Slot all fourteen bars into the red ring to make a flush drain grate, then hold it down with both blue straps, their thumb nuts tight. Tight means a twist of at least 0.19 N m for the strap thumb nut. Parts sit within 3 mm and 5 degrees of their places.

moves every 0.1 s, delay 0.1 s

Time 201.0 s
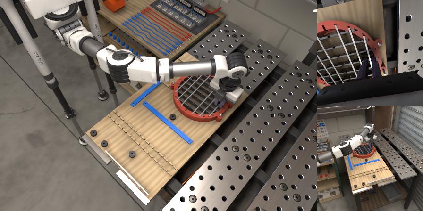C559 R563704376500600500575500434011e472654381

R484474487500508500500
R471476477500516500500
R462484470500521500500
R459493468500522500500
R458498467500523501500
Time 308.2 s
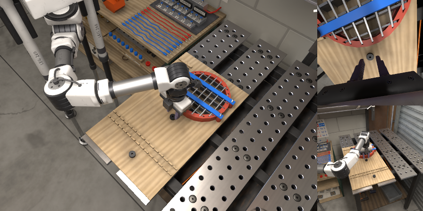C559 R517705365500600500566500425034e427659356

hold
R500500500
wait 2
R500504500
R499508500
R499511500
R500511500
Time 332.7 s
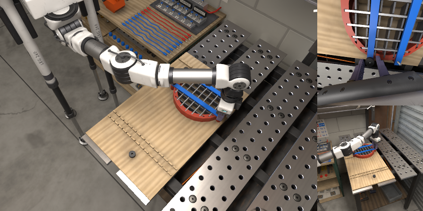C559 R562702363500600500539500592034e475658382

R500500500500510500500
R500500500500529500500
R500500500500548500500
R500500500500558500500
R500500500500560500500
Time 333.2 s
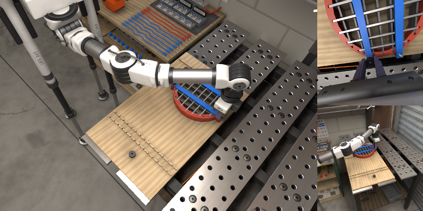C559 R562702363500600500579500562024e475658383

R500500500499560500500
R500500500499560500500
R500500500499561500500
R500500500500561500500
R500500500500560500500
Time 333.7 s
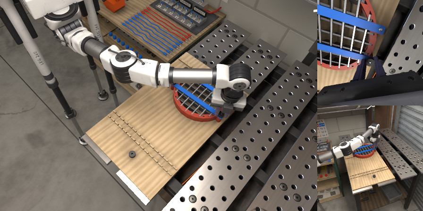C559 R563702363500600500591500459024e475657383

R500500500499560500500
R500500500499560500500
R500500500499560500500
R499500500499560500500
R499500500499561500500
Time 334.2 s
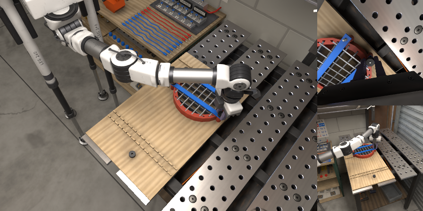C559 R563702363500600501506501400024e475657383

R499500500499561500500
R499500500499560500500
R499500501499560500500
R500500501499560500500e501503499
R500500501500560501500
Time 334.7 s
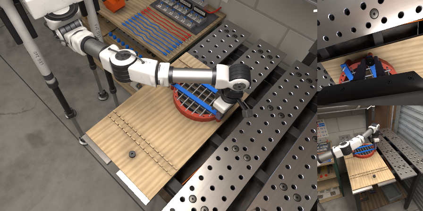C559 R563702363501600500414501449024e474657382

R500500501500560500500
R500500501500560500500
R500500501500560500500
R500500501500560500500
R500500501500561500500
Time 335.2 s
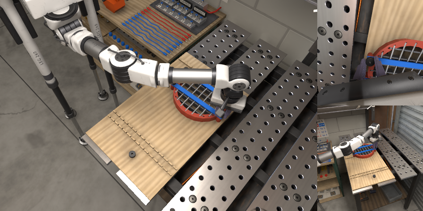C559 R562703363501600500415500553024e474657382

R500500501500561500500
R500500501500556500500
R500500501500536500500
hold
hold
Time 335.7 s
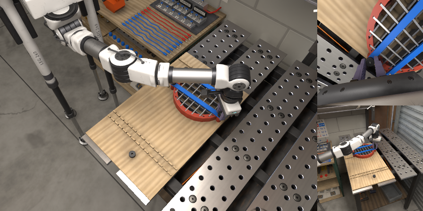C559 R562703363500600500485500599024e474656382

hold
R500500500500497500510
R500500500500490500509
R500500500500470500500
R500500501500451500500
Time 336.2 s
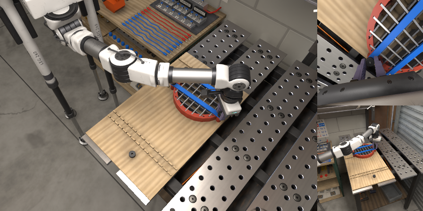C559 R562703363500600500467500594026e474656382

R500500501500442500500
R500500499500440500500
R500500499500440500500
R500500500500440500500
R500500500500439500500
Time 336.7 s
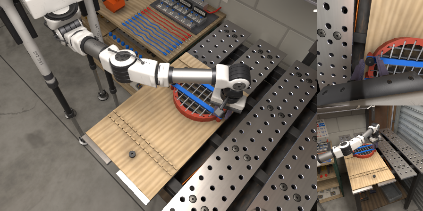C559 R562702364500600500401500516033e474657382

R500500500500439500500
R501500500500440500500
R500500500500440500500
R500500500500440500500
R500500499500440500500
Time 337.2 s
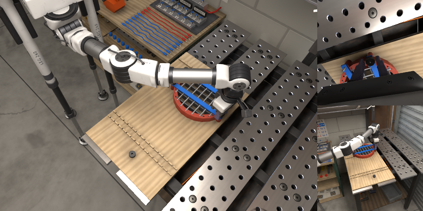C559 R562703363500600500441500420033e474657382

R500500500500440500500
R500500500500439500500
R500500500500439500500
R500500500500440500500
R500500500500440500500
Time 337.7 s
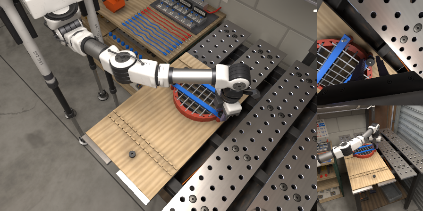C559 R562703363500600500544500410033e474658382

R500500500500440501500
R500500500500440501500
R500500500501440500500
R500500500501439500500
R500500500500439500500
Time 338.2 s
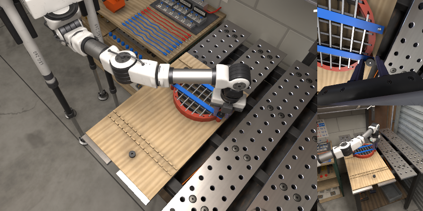C559 R562703363500600500600500498033e475658382

R500500500500440500500
R500500500500440500500
R500500500500440501500
R500500500500444501500
R500500500500464500500
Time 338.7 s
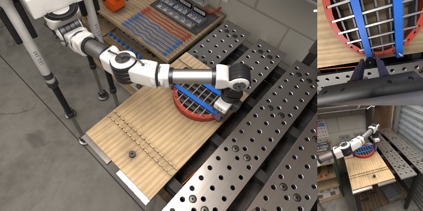C559 R562703363500600500550500587033e475658383

R500500500500486500500
hold
R500500500500500500500
hold
hold
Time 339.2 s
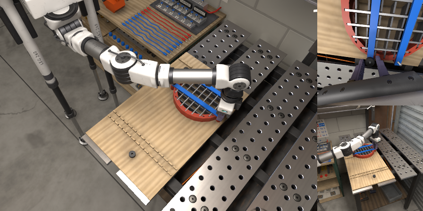C559 R562703363500600500538500592033e475658382

R500500500500503500467
R500500501500510500500
R500500500500529500500
R500500500500547500500
R500500500500556500500
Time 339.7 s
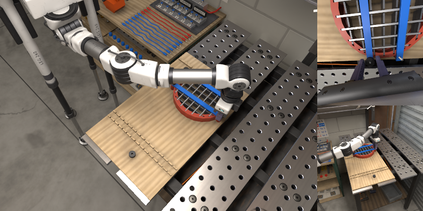C559 R562703363500600500571500571024e475658383

R500500500500558500500
R500500500500559500500
R500500500499559500500
R500500500499559500500
R500500500499559500500
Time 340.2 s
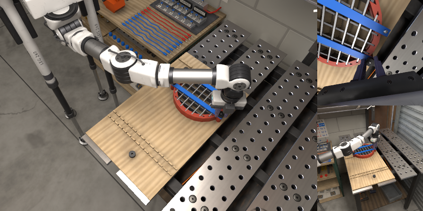C559 R562703363500600500596500473023e475658383

R500500500500559500500
R500500500500559500500
R500500500499559500500
R500500500499559500500
R500500500499559500500
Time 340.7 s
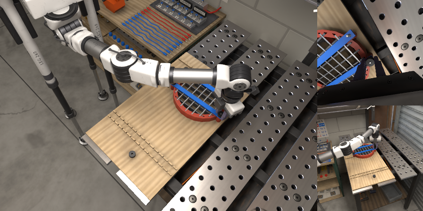C559 R563703363500600501523501403023e475657383

R500500500499559500500
R500500500499559500500
R499500500499558500500
R499500500499558500500
R500500501499559500500
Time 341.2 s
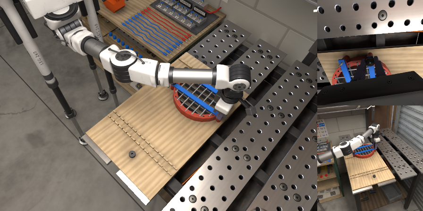C559 R563703363500600501427501432023e474657383

R500500501499560500500
R500500501500560500500
R500500501500560500500
R500500500500556500500e501502500
R500500500500536500500
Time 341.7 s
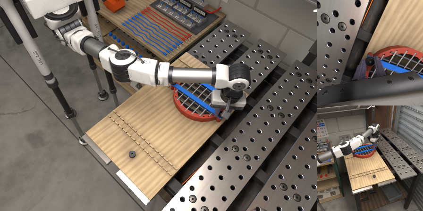C559 R563703364501600500404501529023e474656382

R500500500500515500500
hold
hold
R499500499500502500511
hold
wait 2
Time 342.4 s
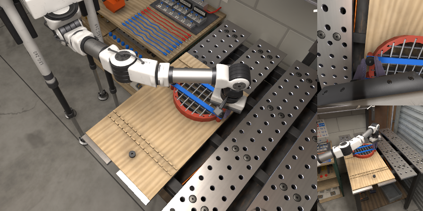C559 R563703364501600500409500541028e474657382

hold
hold
hold
hold
R498491499500499500500
R493482497500496500500
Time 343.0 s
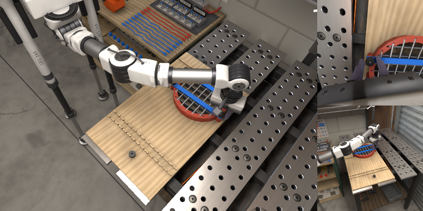C559 R562703363500600500409500542034e474656382

R479477491500485500500
R466480485500474500500
R457487481500467501500
R454494480500465501500
R453498480501465500500
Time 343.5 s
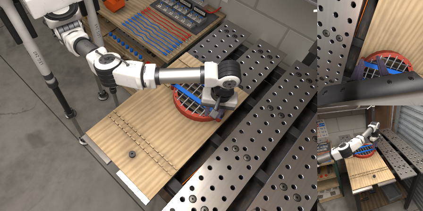C559 R547693357500600499400500504034e456651370

R453500480501465500500
R453501480501465501500
R453500480500465501500
R453500479500464500500
R453500479501464500500
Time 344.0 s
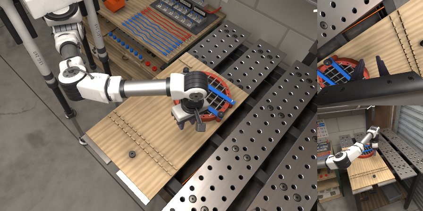C559 R523693346500600499418500443034e432652359

R453500480501465501500
R454500480500465501500e459498495
R454500480500465501500e458496498
R453501480501465501500
R453504480501465500500
